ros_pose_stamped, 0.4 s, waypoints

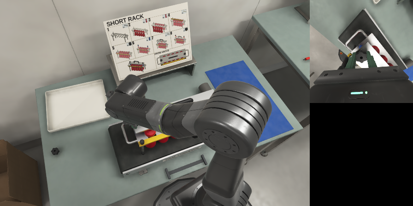R 451 120 287, 0 0 -100, 68 -74 0, 31. Base. Camera 96 255 1082, 43 -26 -87, -50 -86 1
pose: {position: {x: 0.4512, y: 0.1195, z: 0.2874}, orientation: {x: -0.932, y: -0.363, z: 0.001, w: 0.001}}
gripper: {position: 0.0306}
base: {forward: 0.0000, left: 0.0000, turn_left: 0.000}

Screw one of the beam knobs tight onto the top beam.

pose: {position: {x: 0.4507, y: 0.1196, z: 0.2879}, orientation: {x: -0.931, y: -0.365, z: 0.001, w: 0.001}}
gripper: {position: 0.0466}
base: {forward: 0.0000, left: -0.0001, turn_left: 0.000}
